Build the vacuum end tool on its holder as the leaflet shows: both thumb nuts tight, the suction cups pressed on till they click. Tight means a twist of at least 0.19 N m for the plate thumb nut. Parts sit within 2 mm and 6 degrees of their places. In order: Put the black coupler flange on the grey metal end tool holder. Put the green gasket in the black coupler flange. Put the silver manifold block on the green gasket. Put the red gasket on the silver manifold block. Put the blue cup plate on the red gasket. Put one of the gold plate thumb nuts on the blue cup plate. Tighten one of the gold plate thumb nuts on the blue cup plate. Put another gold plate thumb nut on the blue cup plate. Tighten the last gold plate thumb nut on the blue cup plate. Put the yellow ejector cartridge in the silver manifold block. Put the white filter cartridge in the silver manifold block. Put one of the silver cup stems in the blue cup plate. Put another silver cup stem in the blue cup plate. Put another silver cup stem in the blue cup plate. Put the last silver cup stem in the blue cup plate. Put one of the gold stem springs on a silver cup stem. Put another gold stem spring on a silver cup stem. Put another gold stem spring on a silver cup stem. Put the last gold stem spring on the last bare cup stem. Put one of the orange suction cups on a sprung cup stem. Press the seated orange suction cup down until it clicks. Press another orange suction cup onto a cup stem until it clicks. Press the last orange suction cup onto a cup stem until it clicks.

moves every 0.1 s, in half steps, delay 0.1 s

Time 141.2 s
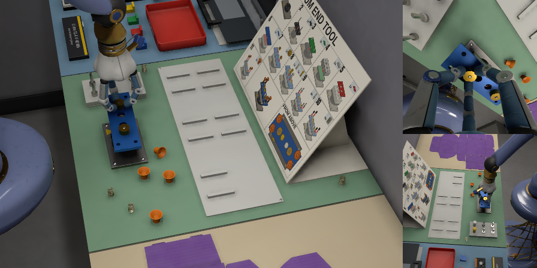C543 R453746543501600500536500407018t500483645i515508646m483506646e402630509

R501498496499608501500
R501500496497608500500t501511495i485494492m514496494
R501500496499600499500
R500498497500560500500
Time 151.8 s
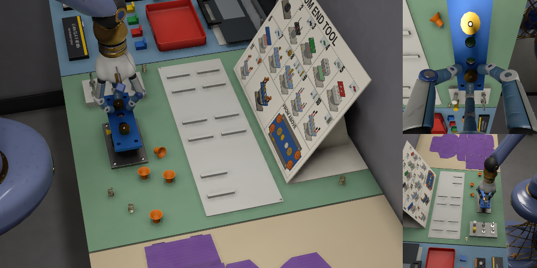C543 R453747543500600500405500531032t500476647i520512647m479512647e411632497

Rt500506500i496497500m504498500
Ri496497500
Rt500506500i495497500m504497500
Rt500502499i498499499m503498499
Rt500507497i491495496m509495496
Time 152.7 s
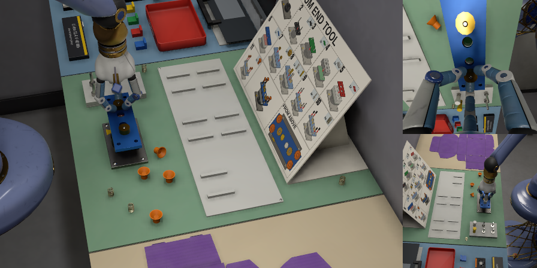C543 R453747543499600500416500554018t500485645i515507646m483510646e409632499

R501498499500606500500t500509496i485495493m515491492
R503498500500608500500t500510495i483494491m516489491
R503498500500610500500i482493490m517489490
R503498500500608500500
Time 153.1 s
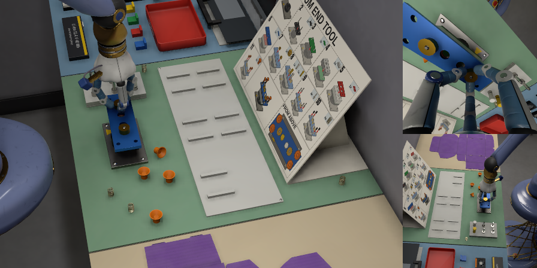C543 R453747543499600500483500599018t500486645i516507646m484510646e407631502

R503498500500608500500i481494490
R504498501500608500500
R506498500499608499500
R504498498499608499500t500511495i481495491m515489491
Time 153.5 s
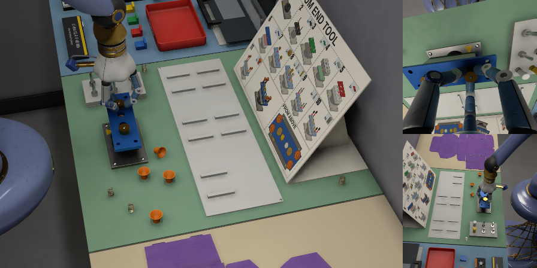C543 R453747543499600501554500584018t500485645i516507646m484510646e406631504

R504498498501610499500
R504498498501608499500i480496491
R504500498500608500500
R506500497500608500500
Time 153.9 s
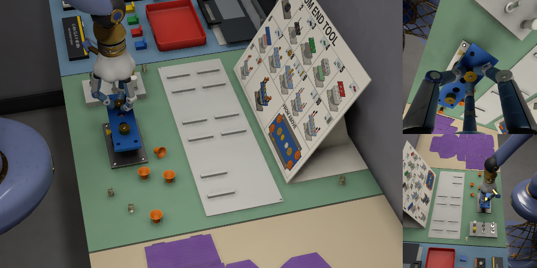C543 R453746544500600501598499517018t500484646i516506646m484509646e404630507

R504498496500608500500
R503498494499610499500
R503500494499608499500i482497491
R501500496500608500500
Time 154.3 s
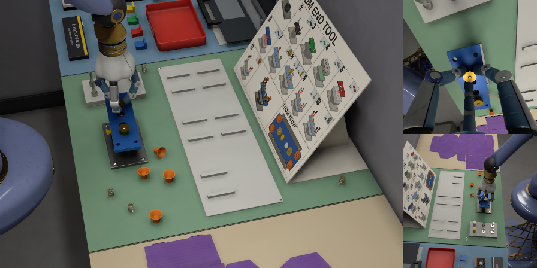C543 R453746544501600500578500438018t500484646i515506646m483508646e403630509

R501500496500608500500t500512494i485497492m514493493
R500500494500606500500
R498500496500608500500t500512494m516493492e499498501
R498500496500610500500
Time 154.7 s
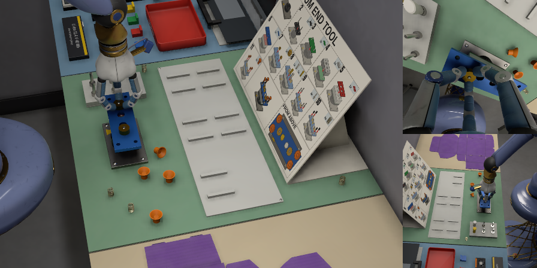C543 R453746543501600500497500400016t500485646i513507645m483507646e402630510

R500500497500602500500
R499500499497562500500
R500500497497520500500
R500500497500502500500i486494492m518492491
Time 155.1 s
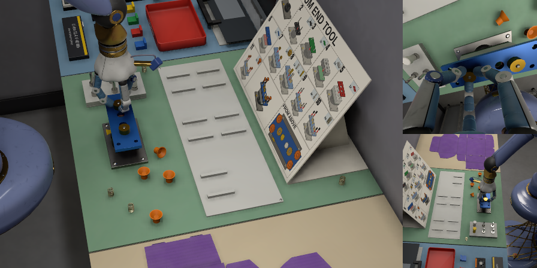C543 R453746543500600499442500418018t500484646i513508646m482508646e401630511

hold
hold
R496498499500490500500t500510496i489495495m514494494
R494500500500474500500t500503498i496498498m505498498
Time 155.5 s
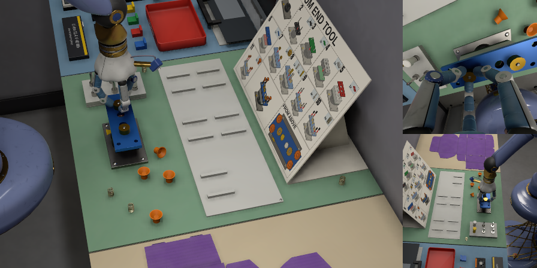C543 R453747543500600499441500419018t500484646i513508646m482508646e401630511

R497500500500440500500t500499500i500501500m499500500
R497500500500406500500i501501500m499501500
R497500500500394500500t500499500i501501500m499502500
R499500499500390500500t500499500i502501500m498502500
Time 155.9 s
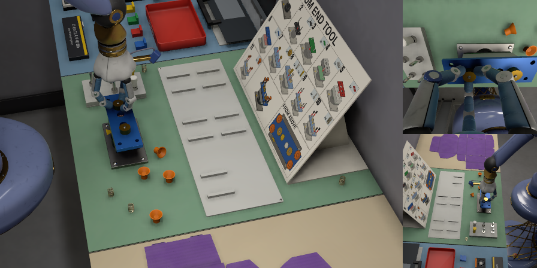C543 R453746543500600500480500402021t500482647i514509646m481508647e402630510

R499500499500390500500t500496499i505502500m496503500
R499500499500392500500t500495499i505503500m498502500
R501500499500392500500i504502500m500502500
R501498499500392500500t500498500
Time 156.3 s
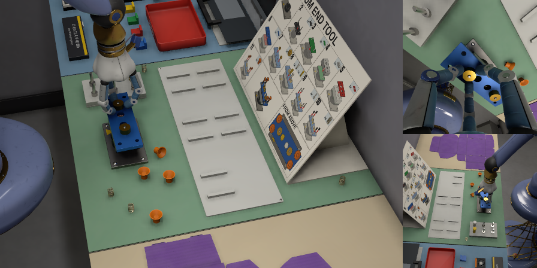C543 R453747543501600500560499420029t500478646i518511646m478511647e402630509

R500498500500392500500
R500500500500394500500
R500500500500394500500
R500500500500392500500
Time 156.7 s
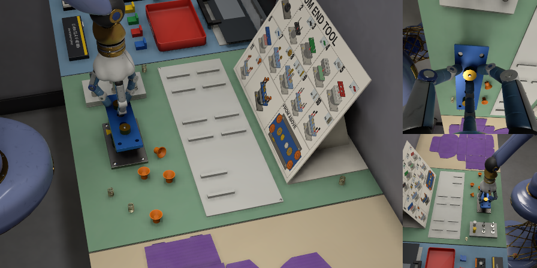C543 R453746543501600500600499490032t500476646i520512646m479512647e403630507

R500500500499390501500
R500500500499392501500
R500500500500394500500
R500500500500394500500e509502484
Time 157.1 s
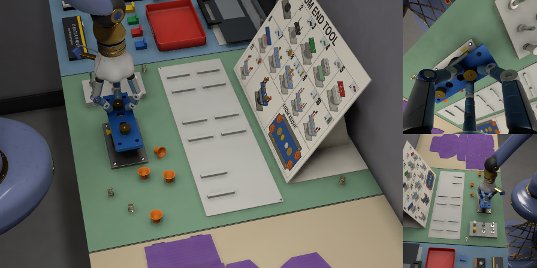C543 R453747543500600500566500575032t500476646i520512646m479512647e405630505

R500500500500392500500
R501498499500392500500
R500498500500392500500
R499500501499392501500
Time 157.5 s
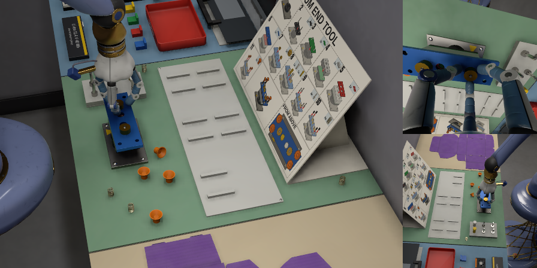C543 R453746544500600500499500600032t500476646i520512646m479512647e407631502

R499500499499392501500
R500500500500394500500
R500500500500394500500
R500500500500394500500
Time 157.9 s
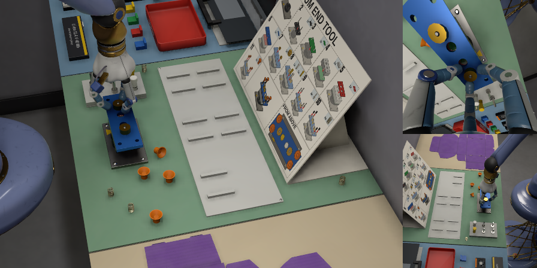C543 R453746544499600499419500558032t500476646i520512646m479512647e410632499

R501500499500394500500e517508475
R501500499500398500500
R501500499500438500500
R500500500500480500500
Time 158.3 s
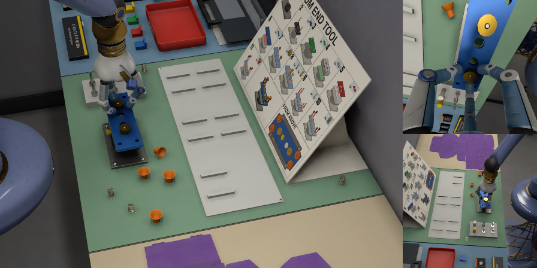C543 R453747543500600499400500492032t500476646i520512646m479512647e412633495

hold
Rt500502500i498499500m502499500
Rt500504500i496498500m504498500
Rm504498500
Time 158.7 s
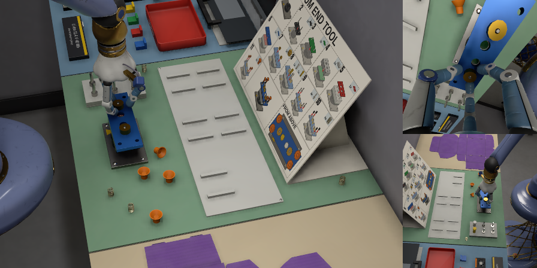C543 R453747543500600499402500483030t500477646i520512646m480512647e413633494

Rt500504500i496497500m504498500
Rt500504501i496497500m500500499
Rm499500500
Rt500501500i498499499m503498499
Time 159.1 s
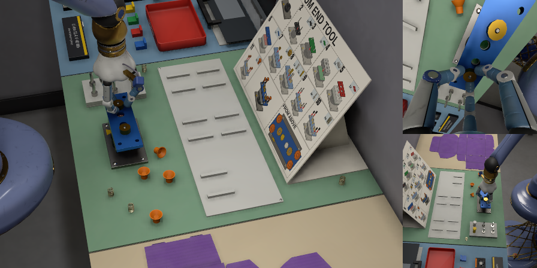C543 R453747543500600499401500483022t500482647i515509647m482510647e413633494

Rt500505497i492496496m511494496
R500500500500508500500t500509496i488493494m515492494
R500498500500548500500t500508497i490494495m513493495
R500498500500588500500t500509496i488493494m514492494
R500500500500604500500t500511495i485493492m516490492
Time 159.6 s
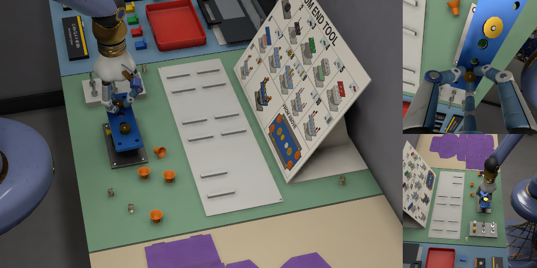C543 R453747543500600499400500499019t500483646i515507646m484510647e412633495

R500500500500608500500t500512494i482493490m517489490
R501500499500610500500t500514493i480492489m518487489
R501500499500608500500t500515492i478491487m520486487
R500500500500608500500
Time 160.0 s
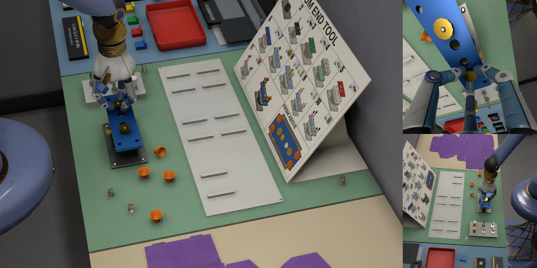C543 R453747543499600500439499579015t500485645i514506646m486509646e408631500

R500498500499600499500i479493488
R500498500499560499500m518486488
R500498500500520500500i478494488m518485488
Rt500511494i481496490m515486490
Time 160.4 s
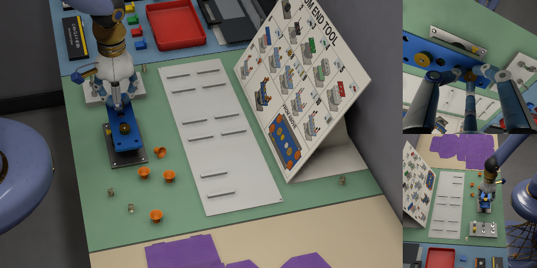C543 R453747544500600500493500600017t500484646i515505646m485510646e407631502

Rt500510496i482498492m514487491
R501500499500508500500t500512494i479496489m517486489
R501500499500546500500t500514493i477495487m519485487
R501500499500586500500
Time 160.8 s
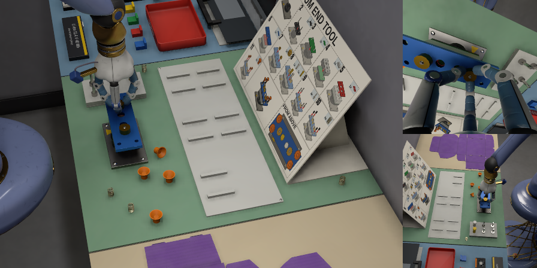C543 R453747544500600500496500600018t500484646i515506646m484510647e407631502

R501498499500606500500
R501498499500604500500i477495488m519484487
R503500497500562500500
R503500497500522500500
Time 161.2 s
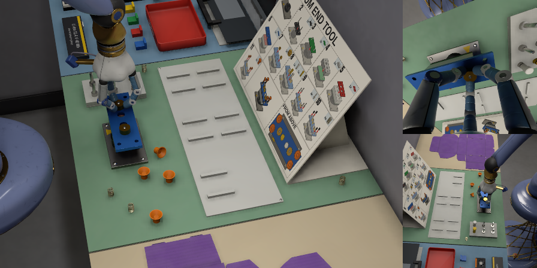C543 R453747544500600501567500574017t500484646i515506646m485510646e405631505

hold
hold
R503500497500540500500i476497488
R503500497500578500500
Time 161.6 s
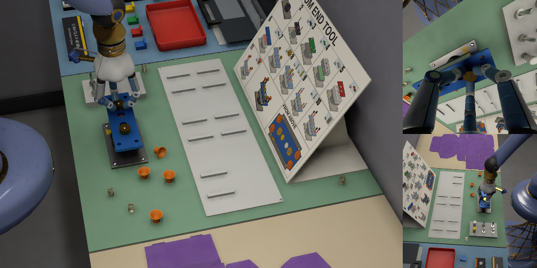C543 R453747544500600501570500572017t500484646i515506646m485510646e405631505

R503498497499590499500
R501498496499584499500
R500500497500554500500t501513493i474499487m517481487
R500500497500520500500
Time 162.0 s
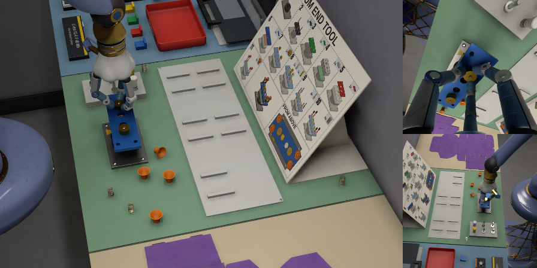C543 R453746544501600500598499518017t500484646i516504646m486511646e404630507

Rt501512494i473502487m515478487
hold
R501500496500504500500
R501500496500524500500
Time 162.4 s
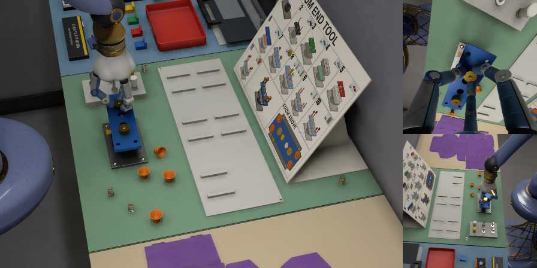C543 R453747544501600500600499510017t500485645i516504646m486511646e404630507

R501498496500540500500t501512494i473503487m515477486
R501498496500530500500t501512494
Rt501512494
R501500496500504500500t502513494m515477486
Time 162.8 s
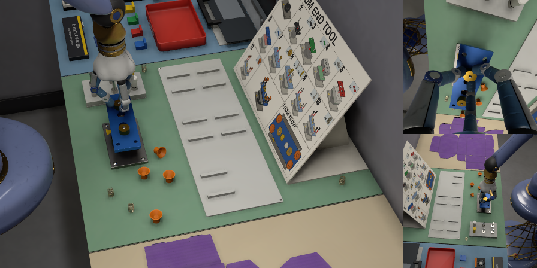C543 R453746544501600500600499491017t500484646i516504646m486511646e403630507

Rt502513494m515477486
R500500497500506500500t502513494m515477486
R500500497500526500500t502513494m515477486
R498500496500542500500t502513494
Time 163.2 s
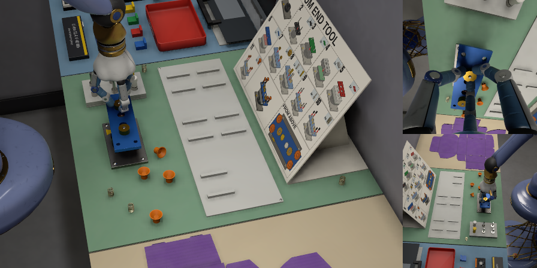C543 R453746544501600501599499489017t500484646i515504646m485510646e403630507

R498500496500530500500t502513494
R500500497499512501500t502513494
Rt502513494
Rt502513494
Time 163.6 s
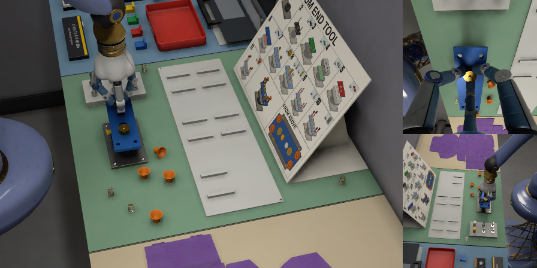C543 R453746544501600500595499469017t500484646i516504646m485510646e403630508

R498500496500506500500t502513494
R498500496500522500500t502513494
R498500496500534500500t502513494
R500500497500526500500t502513494
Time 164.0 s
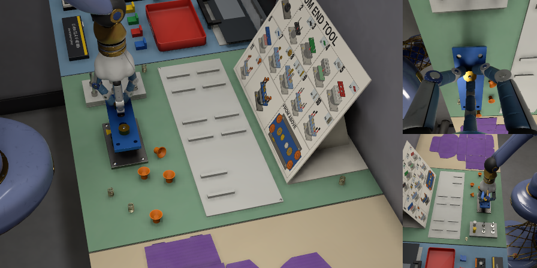C543 R453746544501600500592499460017t500484646i516504646m485510646e403630508

Rt502513493
Rt502513493
Rt502513493
R498498496500500500500t502510496i479499491m514484490
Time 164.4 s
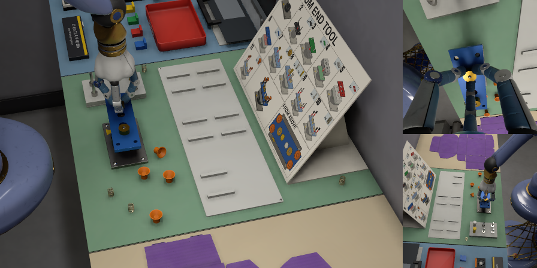C543 R453746544501600500589499454017t500484646i516503646m486510646e403630508

R498498496500488500500t501504499i493500498m504494498
R498498496500476500500t500499500i500501500m499500500
R497500497500482500500t500499500i501501500m499500500
R499500499t500498499i501502499m498501499
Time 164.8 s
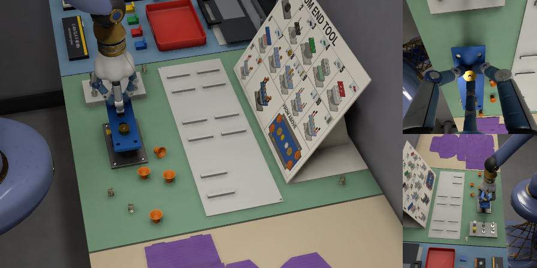C543 R453746543501600501593499464020t500482647i518503646m485511647e403630508

Rt500498499i500502499m498501499
Rt500494500i503505500m495502500
Rt500492500i506508500m493503500
Rt500493501i507509501
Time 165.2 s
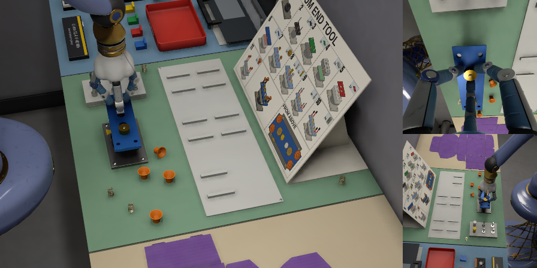C543 R453746543501600500594499465028t500478646i520507646m482512646e403630508

Ri503506500m496501500
R500498500
R500484503500498500500
R503470511500494500500
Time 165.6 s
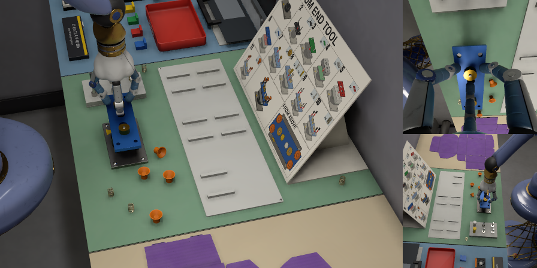C543 R453746543501600500594499465039t500473647i524514646m477514646e403630508

R510472531500488500500
R515486552499482501500
R517496556499482501500
R515504552500482500500
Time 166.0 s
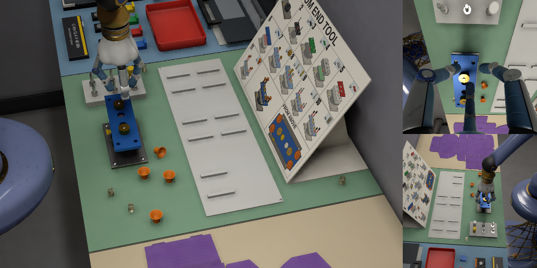C543 R455741552500600500597500475039t500473647i524514646m477514646e403631509

R512518546501482499500
R510534542501482499500e539520520
R507540525501488499500
R503536508
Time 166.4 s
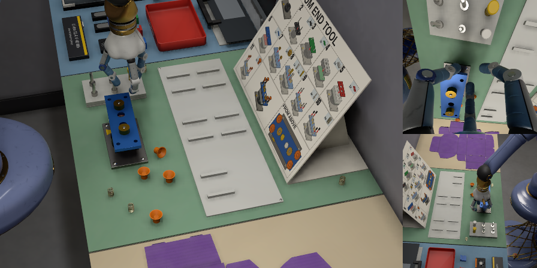C543 R458746561500600500599499488039t500473647i524514646m477514646e411635514

R500520500
hold
hold
hold
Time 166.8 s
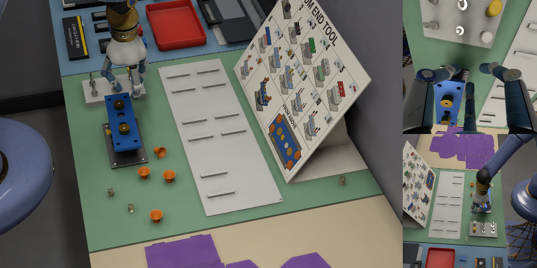C543 R458750562501600500599499489039t500473647i524514646m477514646e414636516

R493500499
R489498498
R491498498
hold
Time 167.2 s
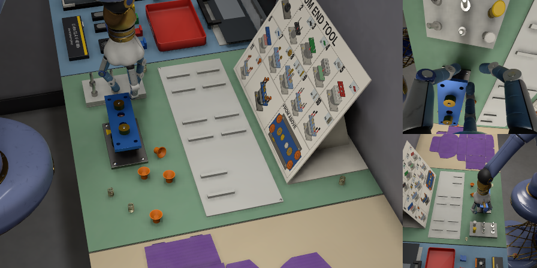C543 R457750561501600501599499489039t500473647i524514646m477515646e413636516

R506500503
R511498502
R509498502
R503500500
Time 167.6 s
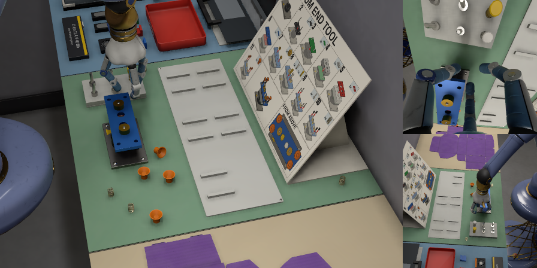C543 R458750562501600500599499489039t500473647i524514646m477514646e414636516

hold
hold
R493500499
R487500496
hold
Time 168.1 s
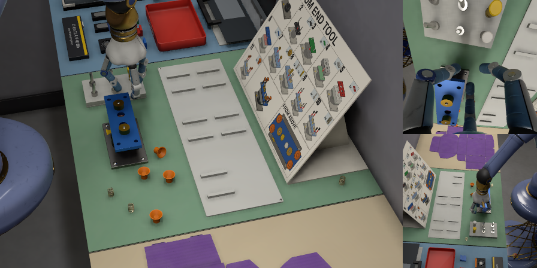C543 R457750562501600500599499489039t500473647i524514646m477514646e413636516

hold
R506498503
R511498502
R510500501
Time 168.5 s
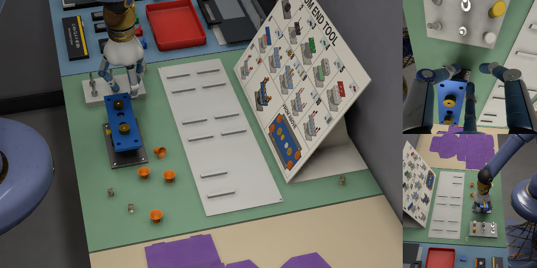C543 R458750562501600501599499489039t500473647i524514646m477514646e414636516

hold
hold
hold
R500492508500492500500t500504500i497498501m503497501
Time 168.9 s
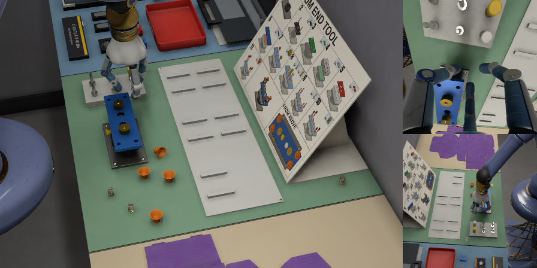C543 R458750562501600500599499489039t500473647i524514646m477514646e414636516

R499486516500482500500
R498488523500474500500i496498500m503498500
R498494528500468500500t500504499i496498498m504498498
R497496530499466501500t500501500i498499500m501500500
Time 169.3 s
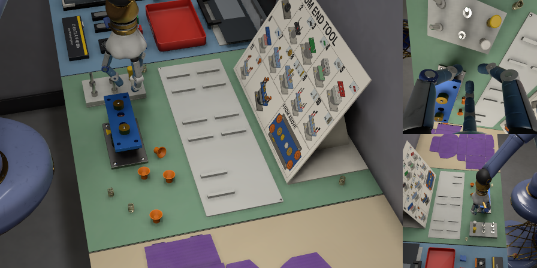C543 R458748566501600500600499504032t500476647i521512647m479512647e414637516

R496496531500464500500
R497498530501466501500
R499500531501466501500
R501500531500466500500
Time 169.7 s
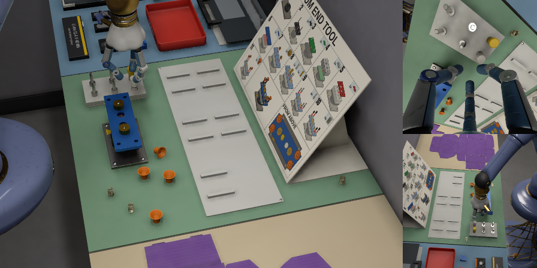C543 R458747573500600501595500531030t500477647i520511647m480512647e417638518

R498500528500466500500
R497502530500466500500
R499502531501466499500
R496504531501466499500
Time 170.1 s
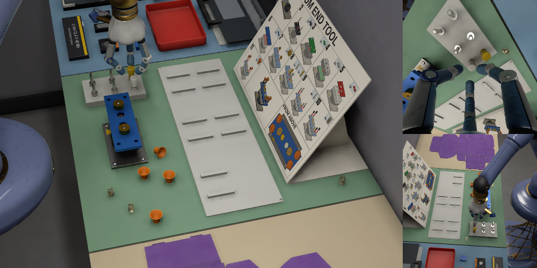C543 R457748581500600500582500558030t500477647i520511647m480512647e421642522

R497504530500466500500
R498506528500468500500
R498508528500470500500
R497512521500478500500
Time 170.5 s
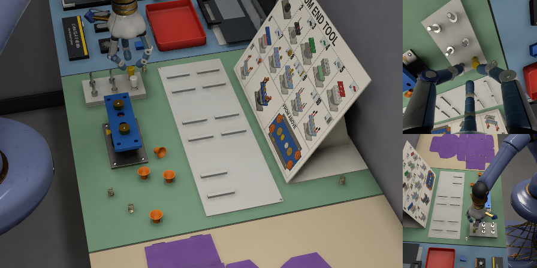C543 R457749586500600500567500574030t500477647i520511647m480512647e423644524

R498516514501490501500
R500512506
R501504501501498499500
hold
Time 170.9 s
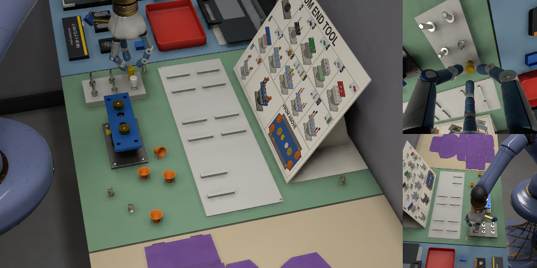C543 R457752589499600501561500579030t500477647i520511647m480512647e425647527

hold
R500516500
R501530501t500503500i497498500m503498500
R501522501t500505500i495497500m505497500
